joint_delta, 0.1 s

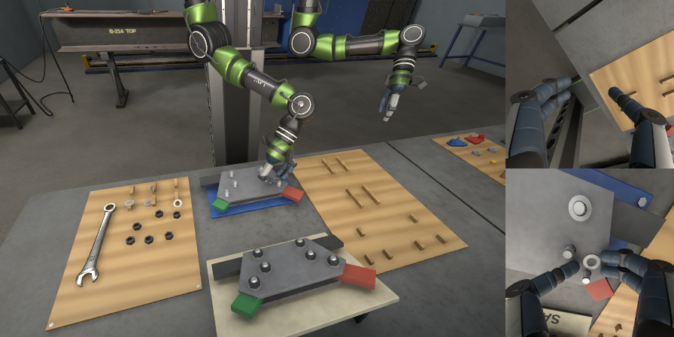R joints -39 14 63 -38 -89 -69, 462 2 36, 0 0 -100, -40 92 0, 25, tips 0 -22 129, 12 21 131, -12 21 130. L joints 52 -6 108 40 -97 101, 349 452 164, -1 0 -100, 83 -56 0, 55, tips 0 37 146, 12 -35 146, -12 -36 146. Torso joints 843. Base. Camera 969 -243 537, -74 24 -63, 28 96 4

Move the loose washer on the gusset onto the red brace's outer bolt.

R500500498501501500492t500504500i500495500m500496500 L500500500500500500501i500500500m500500500 B500500500
